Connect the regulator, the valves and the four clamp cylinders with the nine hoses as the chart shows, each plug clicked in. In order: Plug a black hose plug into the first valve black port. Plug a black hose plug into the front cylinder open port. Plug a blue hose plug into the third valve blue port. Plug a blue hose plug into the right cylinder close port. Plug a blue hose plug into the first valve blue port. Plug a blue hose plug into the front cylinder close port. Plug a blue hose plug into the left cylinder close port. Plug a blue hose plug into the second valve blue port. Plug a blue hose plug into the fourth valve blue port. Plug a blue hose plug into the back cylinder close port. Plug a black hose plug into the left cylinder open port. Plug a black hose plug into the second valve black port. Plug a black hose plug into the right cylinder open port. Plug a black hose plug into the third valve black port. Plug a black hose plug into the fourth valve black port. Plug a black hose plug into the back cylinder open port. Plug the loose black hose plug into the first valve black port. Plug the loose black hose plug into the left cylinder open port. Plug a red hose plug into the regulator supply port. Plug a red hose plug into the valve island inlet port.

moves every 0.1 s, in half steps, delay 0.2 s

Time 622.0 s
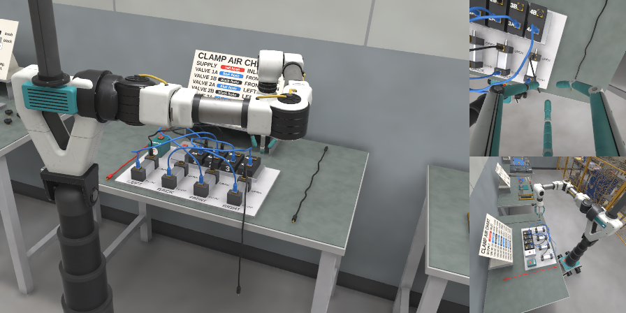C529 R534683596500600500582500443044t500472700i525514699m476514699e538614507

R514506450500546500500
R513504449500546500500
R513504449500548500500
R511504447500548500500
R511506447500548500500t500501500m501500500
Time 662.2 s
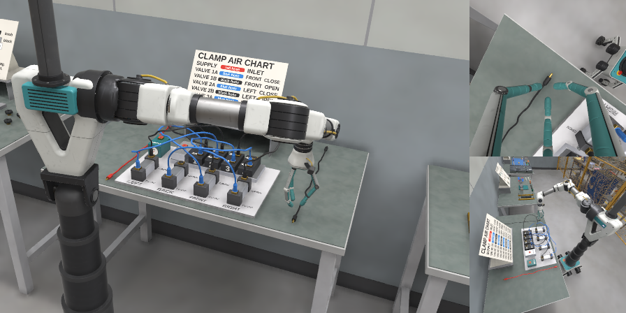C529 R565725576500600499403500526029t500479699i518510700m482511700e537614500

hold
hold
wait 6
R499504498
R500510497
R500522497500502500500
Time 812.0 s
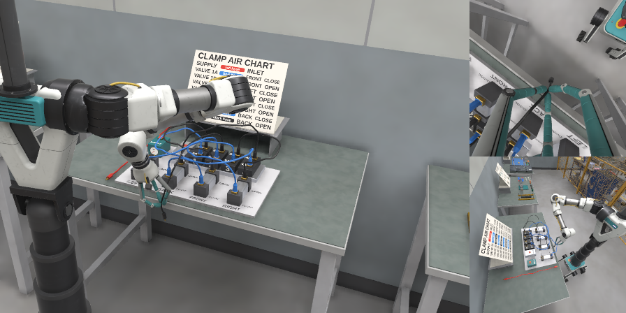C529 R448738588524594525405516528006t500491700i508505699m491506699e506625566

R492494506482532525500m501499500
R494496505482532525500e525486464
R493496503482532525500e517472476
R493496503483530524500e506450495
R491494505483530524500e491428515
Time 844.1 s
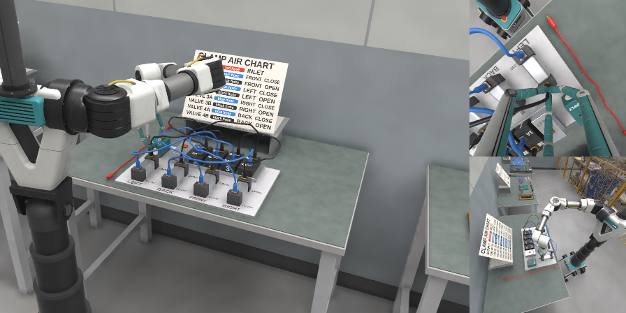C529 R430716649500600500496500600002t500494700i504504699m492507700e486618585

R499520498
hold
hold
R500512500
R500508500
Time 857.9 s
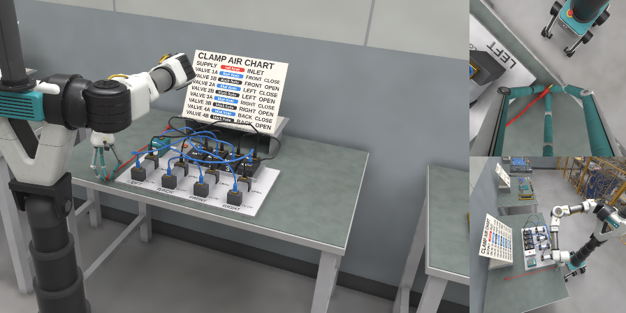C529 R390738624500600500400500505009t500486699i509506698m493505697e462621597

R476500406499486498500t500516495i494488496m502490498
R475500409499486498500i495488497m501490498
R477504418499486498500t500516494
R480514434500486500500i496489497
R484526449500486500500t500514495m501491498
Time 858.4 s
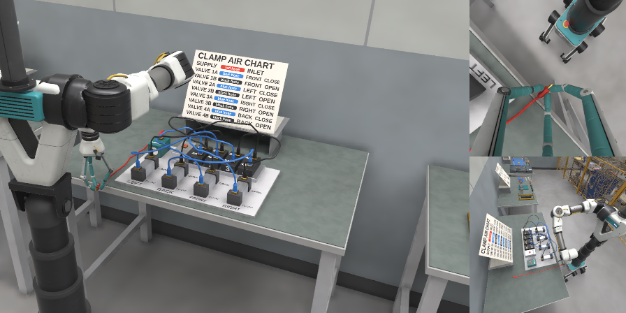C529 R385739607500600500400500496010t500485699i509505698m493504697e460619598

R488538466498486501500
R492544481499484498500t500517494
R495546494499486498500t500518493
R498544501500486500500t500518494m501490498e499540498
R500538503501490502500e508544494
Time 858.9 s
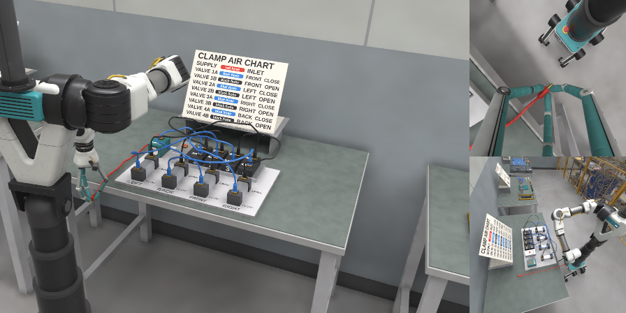C529 R383745598501600499401501486010t500485699i509505698m493504697e457623598

R500528503501492502500t500518494i494489496m505488496e514542491
R500514500t500513496i495489496m506489496
R499508498t500510497i497491497m506490497
Rt500509497i496497498m510491495
Rt500506498i497503500
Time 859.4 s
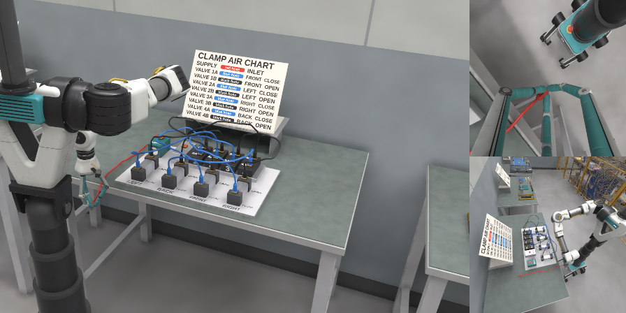C529 R383752599500600500402500479008t500490697i508499697m487504699e458630597

Rt500505498i498504500m511493495
hold
Rt500504499i499503500m512493495
Ri497502500m513492495
Ri496501499m514491494
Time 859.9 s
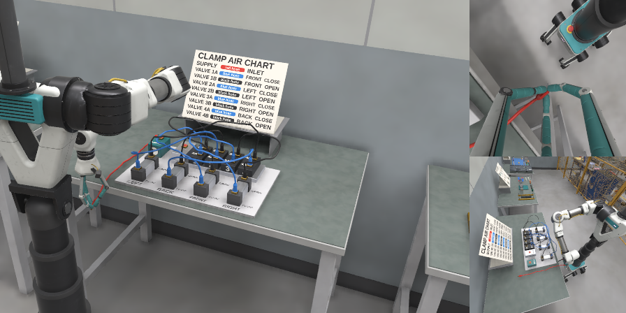C529 R383752599500600500402500479008t500491697i508501697m487504699e458631597

Ri496499499m511492495
Rt500502499i499499499m503497498
Rt500500499i501499500m499500500
Ri502500500m498501500
Rt500499500i503500500m498501500
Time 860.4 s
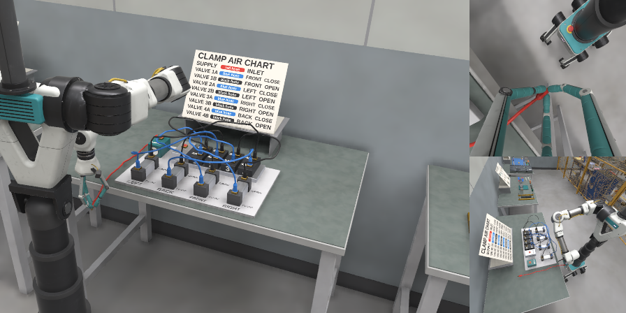C529 R383752599500600500402500479008t500489698i507503697m487504698e458631597

Rt500498500i503501500m498501500
Rt500494500i506504500m496502500
Rt500490501i509507501m494505500
Rt500491502i508507502m495505501
Rt500494502i506505502m497504501
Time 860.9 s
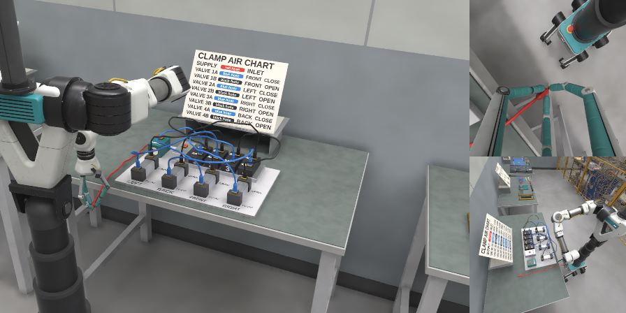C529 R383752599500600500402500479019t500484697i513505697m483507699e458631597

hold
R500494503496500501500
R502488506491500502500t500499500
R504482512483500504500i500501500
R506476513478500508500
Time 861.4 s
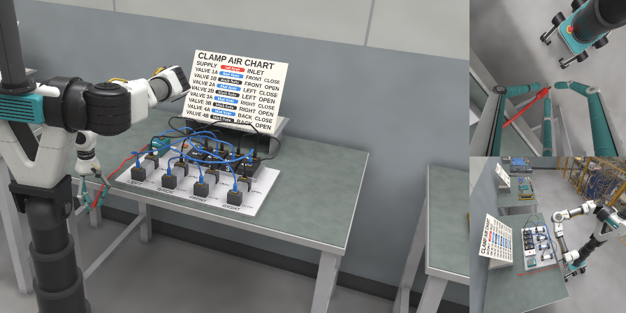C529 R383752599500600499402500479035t500476700i521511699m479512700e458631597

R506472513473500509500
R509470514472500510500
R506472513475500507500
R504478512479500506500
R499484506
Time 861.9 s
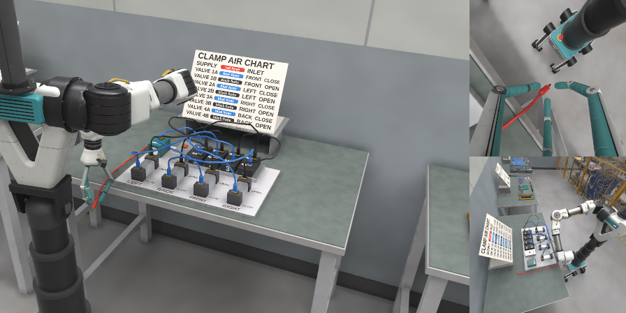C529 R384747601496599484402492480035t500476700i521512699m479512700e463632595

R498492501493500503500
hold
hold
hold
hold
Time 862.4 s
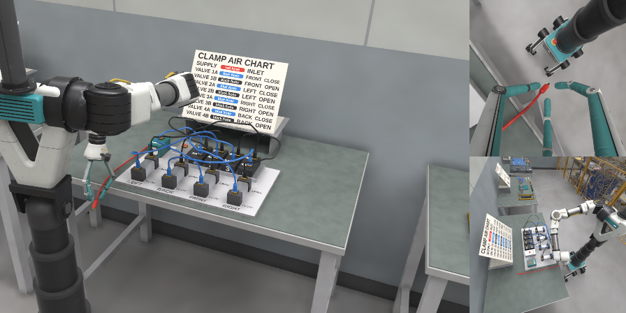C529 R385744602492596475403487481035t500476700i521512699m479512700e466634594

hold
R499500498502500499500
R500500500
hold
hold
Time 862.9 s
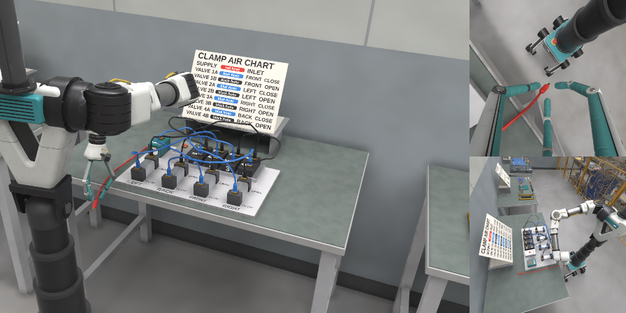C529 R385744602492596475403487481035t500476700i521512699m479512700e466634594

hold
R501508507494500505500t500502500i499499500m502500500
R503518516489502509500t500505499i495497499m506497499
R505524519488502510500t500502500i499499500m502499500
R504522517491502508500t500504499i495497499m505497499
R502516512494502505500t500513497i485491495m515491495
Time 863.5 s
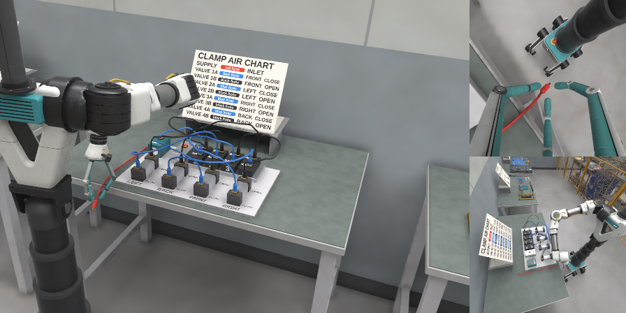C529 R385746603490596473403485481031t500478699i519511699m481511699e466636593

R498512510t500500501i500500501m501500500
R498508507t500507498i491495497m509495497
Rt500495502i507504503m493504503
hold
Rt500496502i506503503
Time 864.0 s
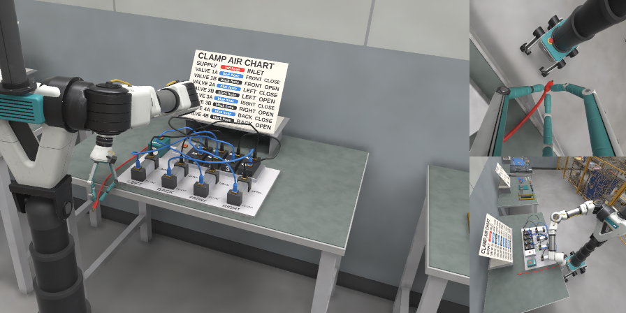C529 R386749605486594468403480484015t500484699i512507698m489506697e466641592

Rm498501501
Rt500503500i498499500m502499500
Rt500505500i495497500m504497500
Rt500505500m505497500
Rt500505500i495498500m504498500
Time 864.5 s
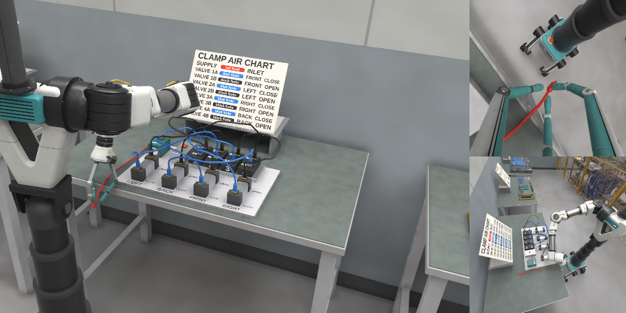C529 R386750606486594468403480484020t500484700i515508700m485508700e466641592

Rt500505500i495497500m505498500
Rt500505500i495497500m504498500
Rt500506500i495497500m505497500
Rt500507499i500500499m506496499
Rt500508499i500500499m506496499
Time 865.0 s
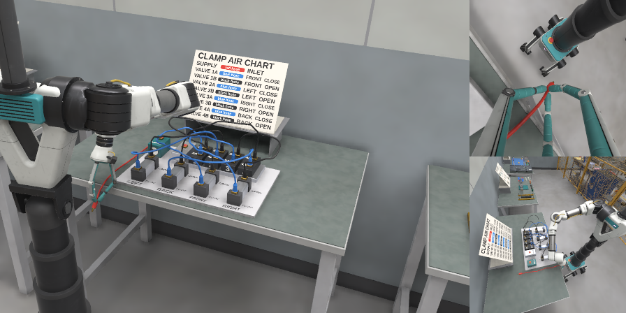C529 R386750606486594468403480484006t500491700i508504700m491505700e466641592

Rt500505499m503498499
Rt500510496i489494496m512492495
Rt500511495i488493496
hold
hold
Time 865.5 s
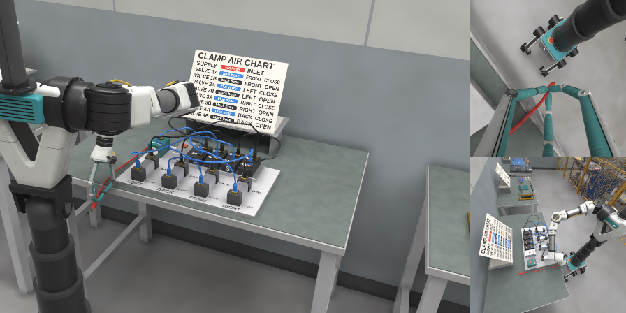C529 R386750606486594468403480484003t500493701i506503699m492507701e466641592

hold
R495488491503500497500
R492478481509498495500
R485460469515498493500
R480446460519496492500
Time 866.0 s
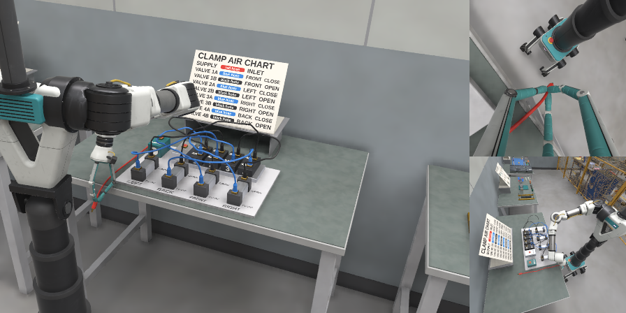C529 R386750606486594468403480484002t500493701i505502699m492506701e466641592

R480428457522492492500
R483412457521490494500
R484396461521486494500
R484386464519484495500e498404510
R482378465519480495500
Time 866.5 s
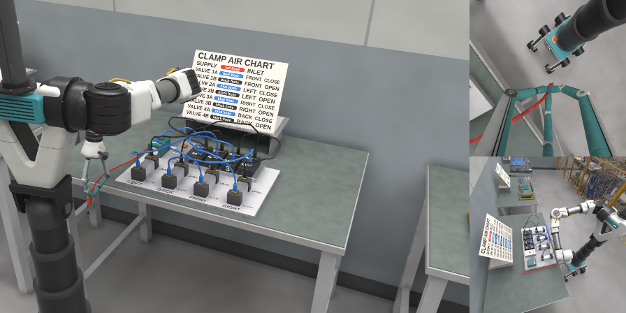C529 R383741600491597479403487479002t500493701i505502699m492506701e467629594

R485374466520480496500
R485370466520480496500
R486368467519478498500t500511496
R485370471517476496500
R484374474516474497500e495406484
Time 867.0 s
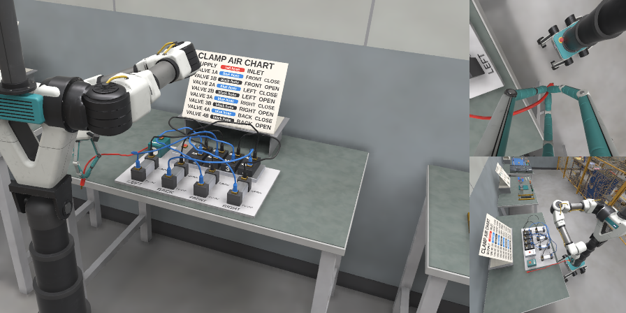C529 R381714594496600495407494464002t500493701i505502699m492506701e466609596

R488372479514472499500
R493370485513468500500
R501366492513466500500m512492495
R505366496510464500500
R507366499510464500500
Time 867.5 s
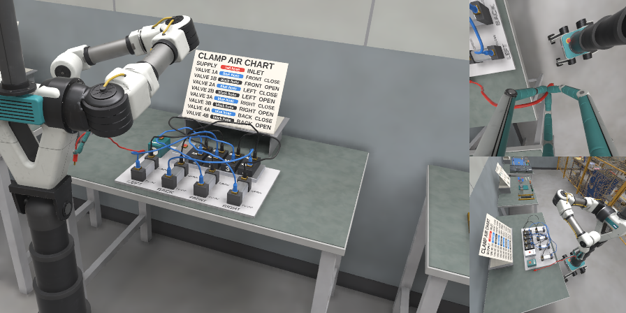C529 R378688590497600506415500447002t500493701i505502699m492506701e465589592

R506366498510462500500
R505368496510462500500
R501372494510464500500
R499382496510466500500
R496394495510470500500e522462467
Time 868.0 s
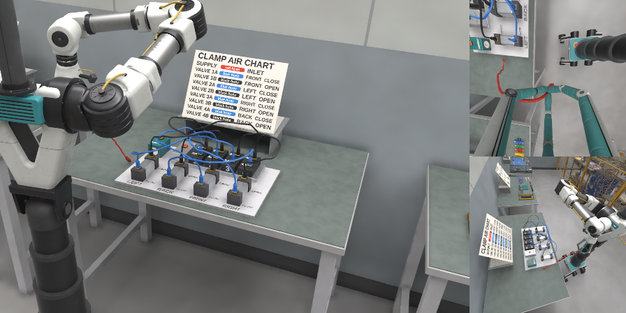C529 R380663590494599512430504429002t500493701i505502699m492506701e472577584

R497410497507474499500e517468471
R497420497507478499500e514472476
R499432498507480499500
R499438498507480499500
R499444498507482499500
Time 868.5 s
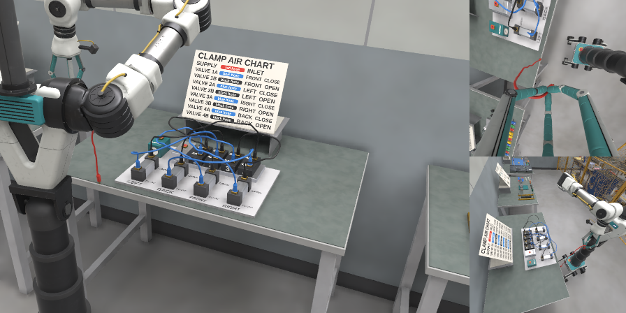C529 R380639590490598517448510415002t500493701i505502699m492506701e475569578

R500442497506482498500
R499440498506482498500
R500440500506482498500
R499448498507484499500
R497458497
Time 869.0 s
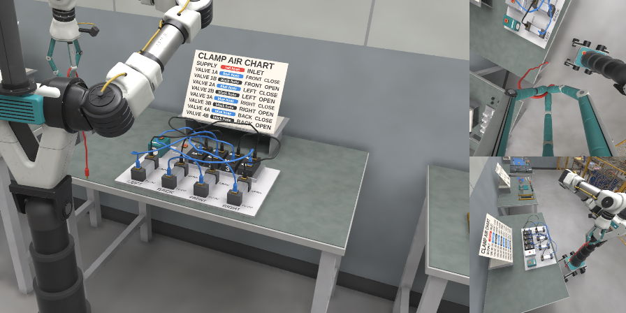C529 R381627590488597520460514409002t500493701i505502699m492506701e477566575

R495474497504494499500
hold
R494494499
hold
hold
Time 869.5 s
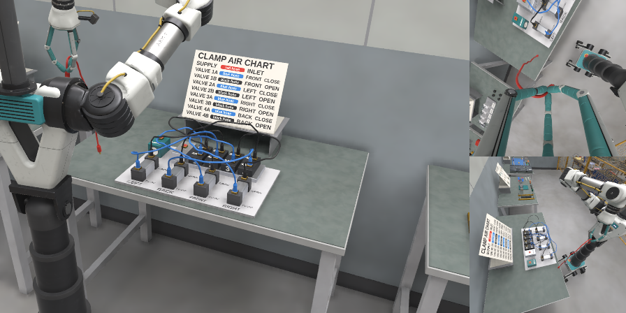C529 R380619590487597523467517407002t500493701i504502699m492506701e477563573

hold
hold
hold
hold
hold
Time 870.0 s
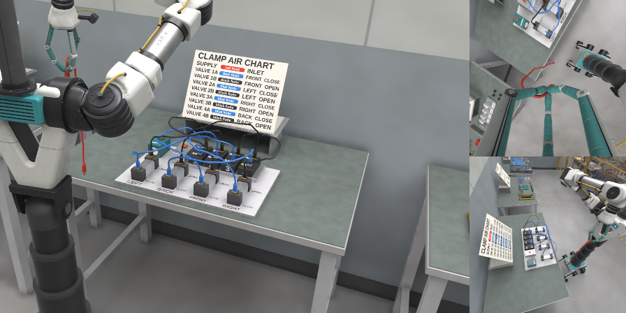C529 R380619590487597523468518407002t500493701i505502699m491506701e477563573

hold
hold
hold
hold
hold
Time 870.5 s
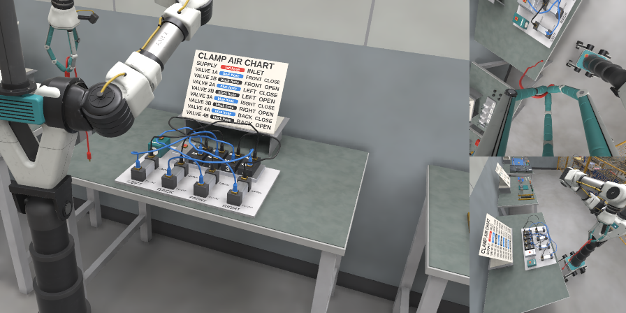C529 R380619590487597523468518407002t500493701i505502699m491506701e477563573

hold
hold
hold
hold
hold
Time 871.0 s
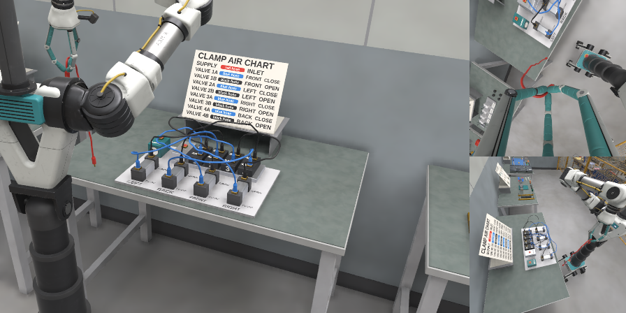C529 R380619590487597523468518407002t500493701i505502699m491506701e477563573

hold
hold
hold
hold
hold
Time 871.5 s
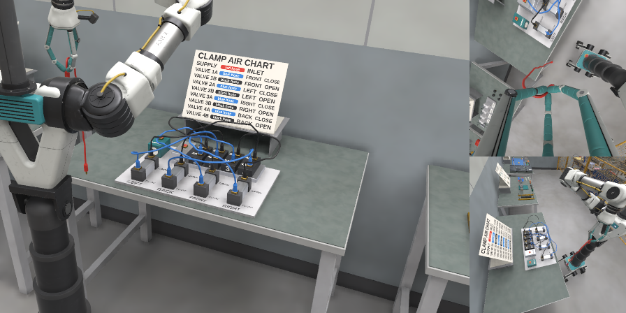C529 R380619590487597523468518407002t500493701i505502699m491506701e477563573

hold
hold
hold
hold
hold
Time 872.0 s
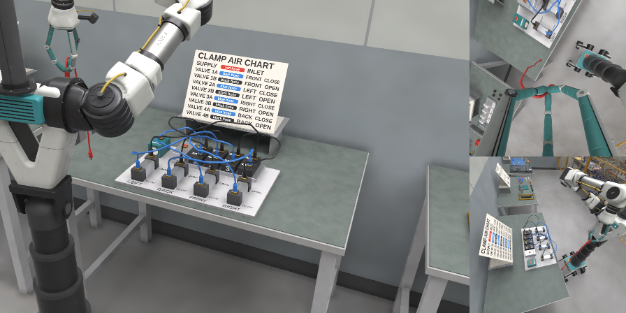C529 R380619590487597523468518407002t500493701i505502699m491506701e477563573

hold
hold
hold
hold
hold
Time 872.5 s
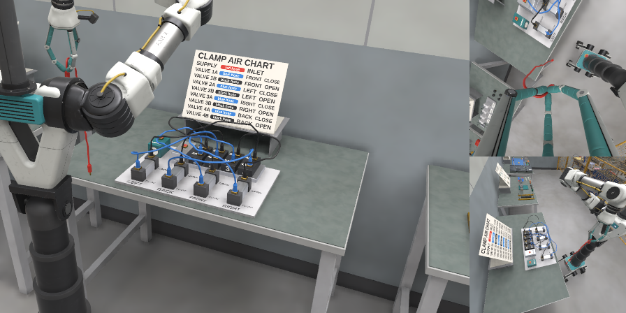C529 R380619590487597523468518407002t500493701i505502699m491506701e477563573

hold
hold
hold
hold
hold
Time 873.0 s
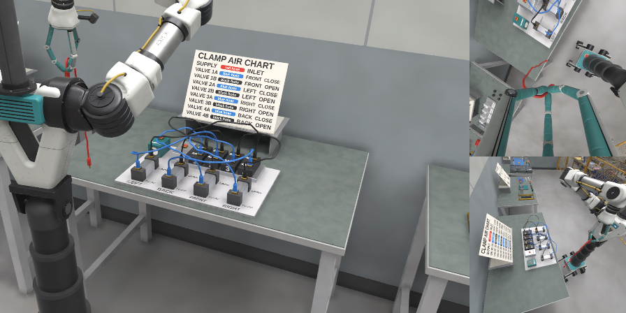C529 R380619590487597523468518407002t500493701i505502699m491506701e477563573

hold
hold
hold
hold
hold
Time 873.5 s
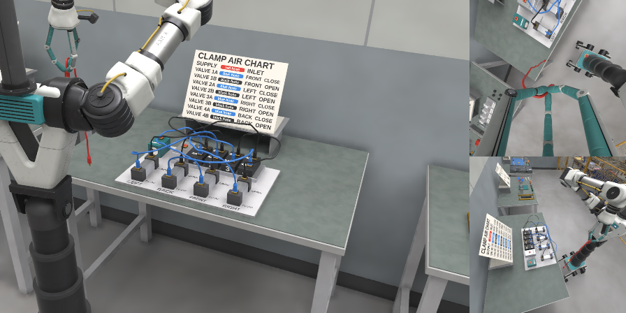C529 R380619590487597523468518407002t500493701i505502699m491506701e477563573

hold
hold
hold
hold
hold
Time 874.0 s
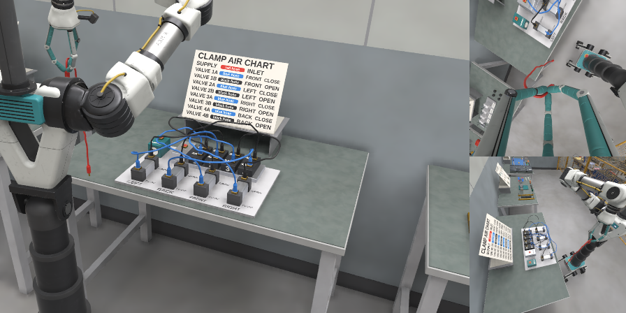C529 R380619590487597523468518407002t500493701i505502699m491506701e477563573

hold
hold
hold
hold
hold
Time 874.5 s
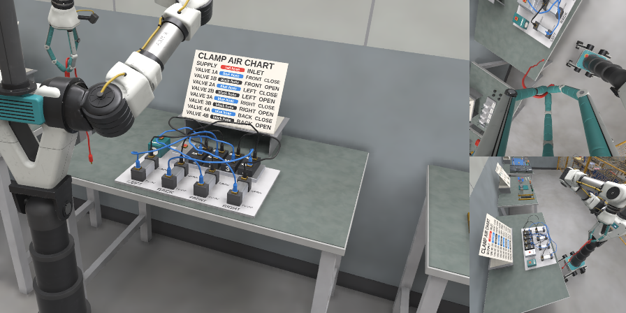C529 R380619590487597523468518407002t500493701i505502699m491506701e477563573

hold
hold
hold
hold
hold
